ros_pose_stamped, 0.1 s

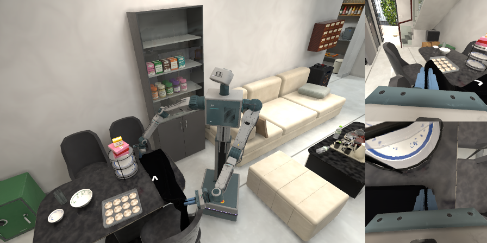R 217 -841 791, 20 -26 -95, -62 -78 8, 6. L 789 -149 1071, 34 -92 -21, -94 -35 0, 6. Camera 1448 114 2162, -79 -28 -55, -28 96 -8
right_pose: {position: {x: 0.2166, y: -0.8406, z: 0.7914}, orientation: {x: 0.934, y: -0.316, z: 0.139, w: 0.090}}
right_gripper: {position: 0.0061}
left_pose: {position: {x: 0.7890, y: -0.1493, z: 1.0705}, orientation: {x: 0.637, y: -0.444, z: 0.518, w: 0.359}}
left_gripper: {position: 0.0061}

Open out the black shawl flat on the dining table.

right_pose: {position: {x: 0.2146, y: -0.8381, z: 0.7990}, orientation: {x: 0.929, y: -0.318, z: 0.143, w: 0.125}}
right_gripper: {position: 0.0065}
left_pose: {position: {x: 0.7892, y: -0.1497, z: 1.0706}, orientation: {x: 0.637, y: -0.444, z: 0.518, w: 0.359}}
left_gripper: {position: 0.0068}
